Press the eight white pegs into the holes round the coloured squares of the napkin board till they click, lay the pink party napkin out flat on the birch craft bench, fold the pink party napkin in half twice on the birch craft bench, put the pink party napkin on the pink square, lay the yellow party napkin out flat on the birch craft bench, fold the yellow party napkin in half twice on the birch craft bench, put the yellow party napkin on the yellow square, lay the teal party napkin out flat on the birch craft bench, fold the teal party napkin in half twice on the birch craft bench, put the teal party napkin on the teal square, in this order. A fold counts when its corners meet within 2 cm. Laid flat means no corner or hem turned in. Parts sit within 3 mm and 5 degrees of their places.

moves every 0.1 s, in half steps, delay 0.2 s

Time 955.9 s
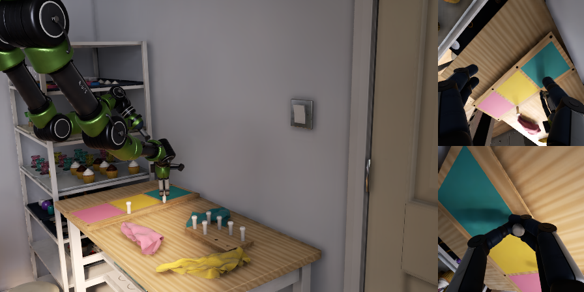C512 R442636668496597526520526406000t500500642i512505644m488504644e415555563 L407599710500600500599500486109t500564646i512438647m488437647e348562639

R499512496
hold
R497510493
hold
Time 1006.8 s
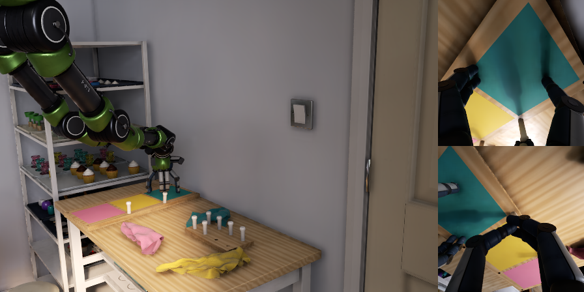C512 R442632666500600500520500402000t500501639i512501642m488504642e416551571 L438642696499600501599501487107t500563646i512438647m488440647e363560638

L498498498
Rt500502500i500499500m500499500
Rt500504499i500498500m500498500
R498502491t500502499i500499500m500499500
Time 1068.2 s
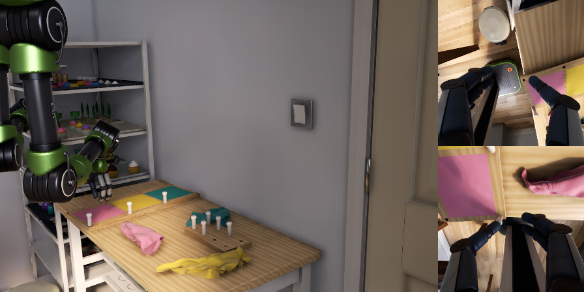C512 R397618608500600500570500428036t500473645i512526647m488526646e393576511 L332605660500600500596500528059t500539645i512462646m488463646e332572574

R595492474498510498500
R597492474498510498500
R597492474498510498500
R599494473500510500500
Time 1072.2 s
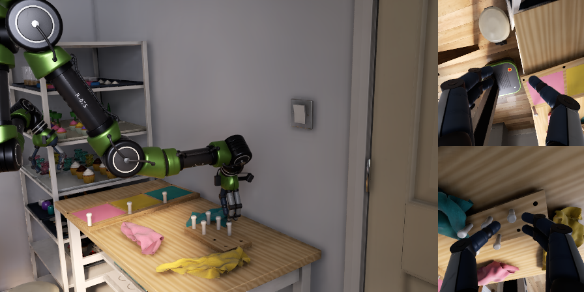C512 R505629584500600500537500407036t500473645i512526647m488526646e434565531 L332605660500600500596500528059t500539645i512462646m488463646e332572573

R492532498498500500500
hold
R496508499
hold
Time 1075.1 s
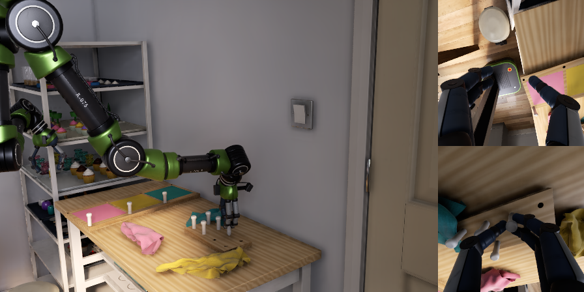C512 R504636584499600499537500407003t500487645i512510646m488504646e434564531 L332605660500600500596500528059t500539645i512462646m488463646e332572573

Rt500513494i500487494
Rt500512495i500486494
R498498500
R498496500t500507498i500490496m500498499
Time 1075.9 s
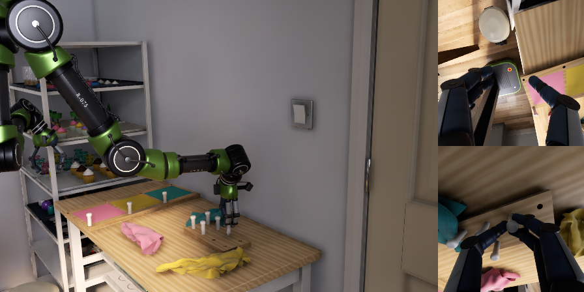C512 R504635584500600499537500407000t500489644i512510646m488502645e434565531 L332605660500600500596500528059t500539645i512462646m488463646e332572573

R500460500m500501500
R498468500t500504499
R498480500m500501500
hold
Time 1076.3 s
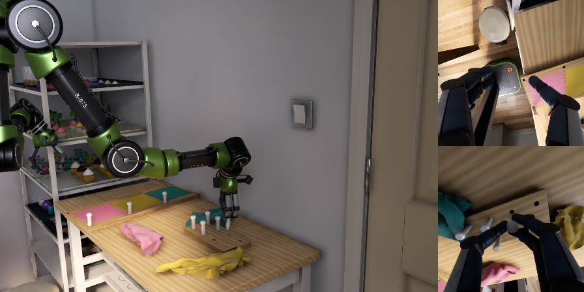C512 R504629584499600499537500407000t500489644i512510646m488501645e433565531 L332605660500600500596500528059t500539645i512462646m488463646e332572573

hold
Rm500501501
hold
Rt500503499i500493497
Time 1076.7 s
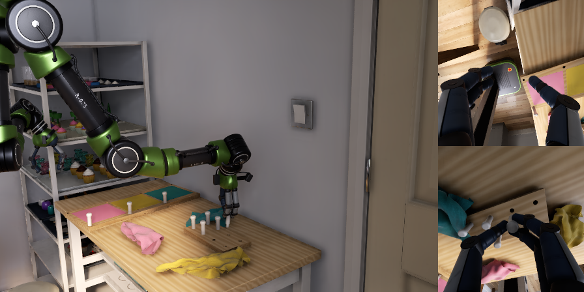C512 R504627584499600499537500407000t500489644i512510646m488502644e433565531 L332605660500600500596500528059t500539645i512462646m488463646e332572573

R498488500i500494498
R498468498i500495498m500501501
R489450504t500502499m500502501
R477436514500498500500
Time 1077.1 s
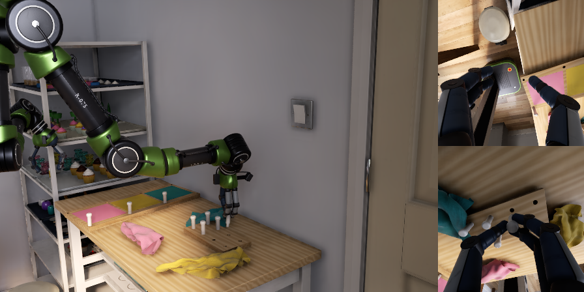C512 R504626584499600499537500407000t500489644i512510646m488502645e433565531 L332605660500600500596500528059t500539645i512462646m488463646e332572573

R458440526500496500500i500495498
R439458539500494500500t500501500
R426476546500492500500t500502499i500493497
R418488553502492500500
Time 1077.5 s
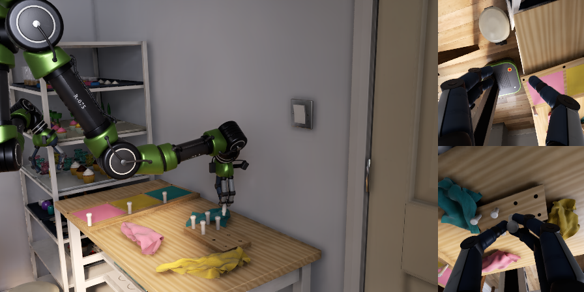C512 R500617587500600499538500407001t500489644i512510646m488502645e431566531 L332605660500600500596500528059t500539645i512462646m488463646e332572573

R414494554502492500500i500494498
R414496554502492500500
R414498552500492500500t500504499i500493497m500501500
R416498553500492500500i500492497m500500499
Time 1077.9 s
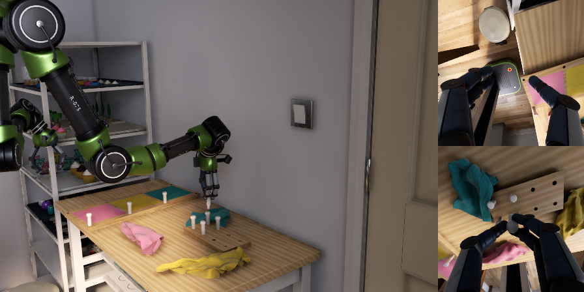C512 R487615596500600500542500409001t500488644i512510646m488502645e424569532 L332605660500600500596500528059t500539645i512462646m488463646e332572573

R418498553500492500500t500505499
R418498555502492500500m500500501
R418498555502492500500
R416498553502492500500t500503498i500494497m500501501
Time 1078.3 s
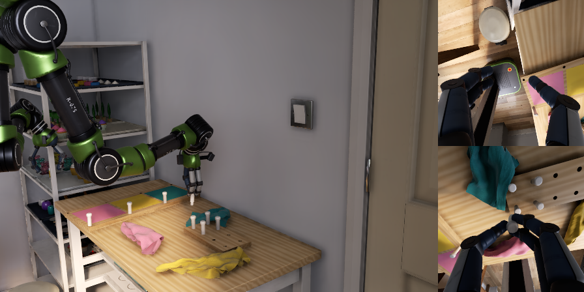C512 R473615605500600499546499411000t500489645i512510646m488502645e417571532 L332605660500600500596500528059t500539645i512462646m488463646e332572573

R416498553502492500500t500502499i500495498m500502501
R419496551502492500500t500501500i500496499m500503501
R418496553502492500500t500501500i500497499
R416496553500492502500t500501500
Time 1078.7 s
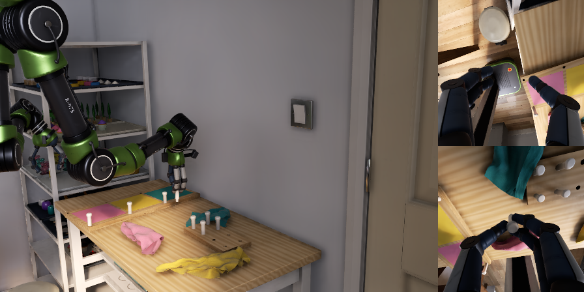C512 R459615614500600500550500414001t500488644i512510646m488502646e413572533 L332605660500600500596500528059t500539645i512462646m488463646e332572573

R414496554500492502500t500500499i500497499
R414496554500492500500t500499500i500498499
R414498554502492500500
R417498557502492498500t500501500i500496499
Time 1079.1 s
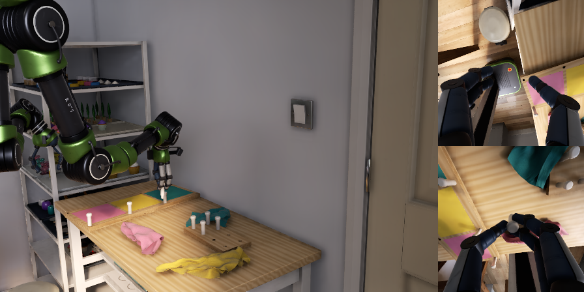C512 R445614623500600500554500416002t500488645i512510646m488503646e409572536 L332605660500600500596500528059t500539645i512462646m488463646e332572574

R419500557503492496500i500498500m500500499
R419502557505492497500
R419504557505494495500t500502499i500498499
R421502558505494495500m500501501
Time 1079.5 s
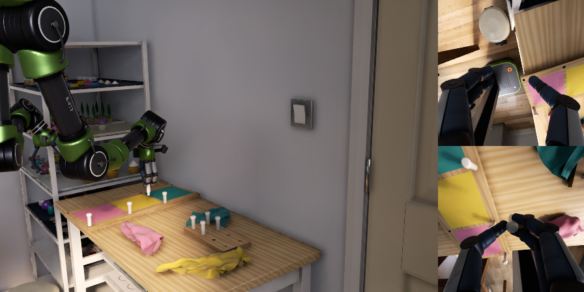C512 R431614633501600501558500419002t500487645i512510647m488503645e406571540 L332605660500600500596500528059t500539645i512462646m488463646e332572574

R421500558505494495500
R422500556505494495500i500497499m500499501
R420500555505494497500t500502500m500498500
R419502557503492496500t500502499
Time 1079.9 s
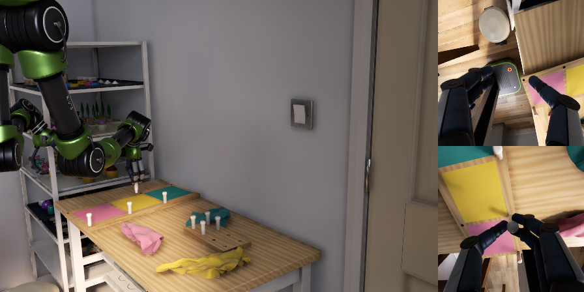C512 R418615643504600503561500421002t500488645i512510646m488504646e403570544 L332605660500600500596500528059t500539645i512462646m488463646e332572574

R419500559503492495500
R419500559503492495500t500502500m500500499
R419500557505494495500
R421500558505494495500t500501500m500501500
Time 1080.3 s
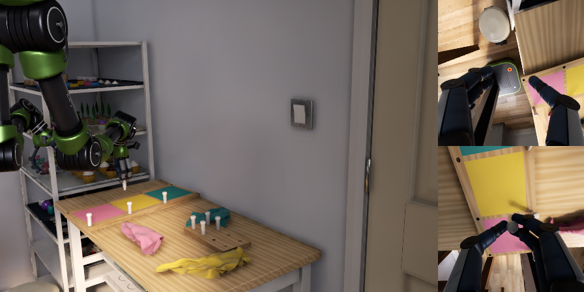C512 R404615653507600504564499424001t500488644i512509646m488503646e400567551 L332605660500600500596500528059t500539645i512462646m488463646e332572574

R422502556505494495500i500498500
R422506556505492495500m500501501
R429524549t500499500i500499500
R446548538
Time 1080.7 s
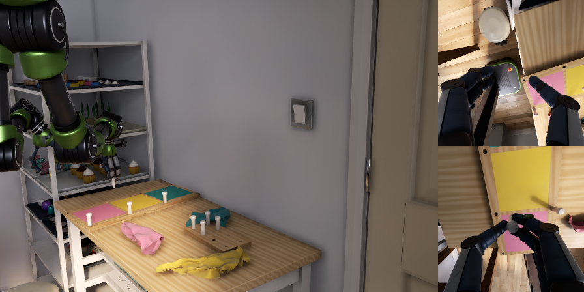C512 R391616663510599507567498426001t500488645i512510647m488503646e395563559 L332605660500600500596500528059t500539645i512462646m488463646e332572573

R467562522502498498500
R484560509
R494544499
R499524496
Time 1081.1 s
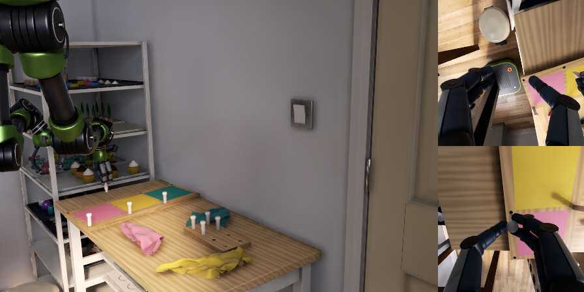C512 R382624670511599508569498427003t500487645i512510647m488504646e391559566 L332605660500600500596500528059t500539645i512462646m488463646e332572573

R499510496
hold
hold
hold
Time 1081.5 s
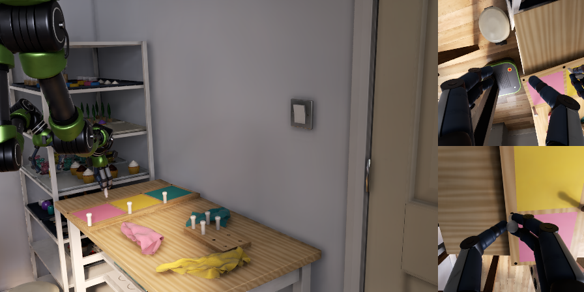C512 R382628670511599509569498428003t500487645i512510647m488504646e391558567 L332605660500600500596500528059t500539645i512462646m488463646e332572573

hold
hold
R501498496
hold
R501498496
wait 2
R501502496500500502500
R501508496
R501512496499500504500
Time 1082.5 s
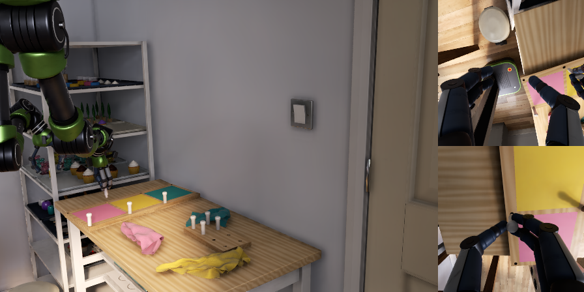C512 R382628669511599509569498428003t500487645i512510647m488504646e391558567 L332605660500600500596500528059t500539645i512462646m488463646e332572573

R500516498499500506500
R500514498
R500512498497500504500
R500506498
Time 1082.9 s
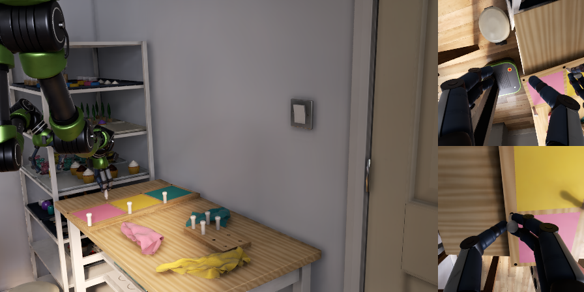C512 R382630669509599508569499428003t500487645i512510647m488504646e391558567 L332605660500600500596500528059t500539645i512462646m488463646e332572573

R500502498500498502500
hold
hold
hold
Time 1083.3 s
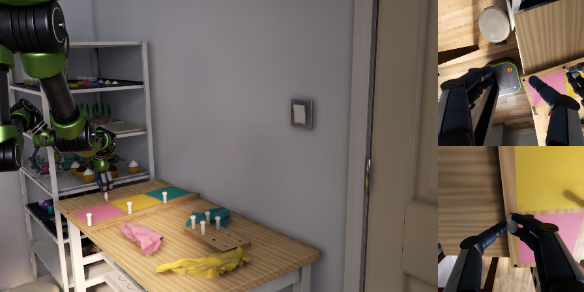C512 R382632669508599507569500428003t500487645i512510647m488504646e392557568 L332605660500600500596500528059t500539645i512462646m488463646e332572573

hold
R498502498
R498504498
R498504498
R500504498
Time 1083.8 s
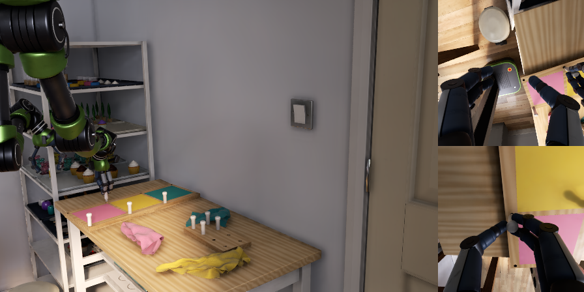C512 R382633669507599507570500428003t500487645i512510647m488504646e392557568 L332605660500600500596500528059t500539645i512462646m488463646e332572573

R500506498
R501506496
R501506496
hold
